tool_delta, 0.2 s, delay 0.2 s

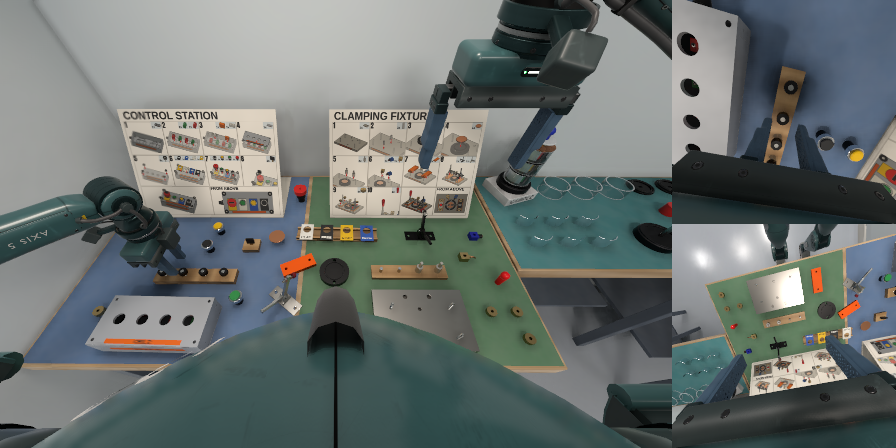R 176 189 271, 0 100 0, -100 0 0, 110. L -375 499 300, 0 100 0, 1 0 100, 34. Base. Head 0 50. Camera 1430, 0 77 64, 100 0 0

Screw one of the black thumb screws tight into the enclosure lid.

L500498512 E499500
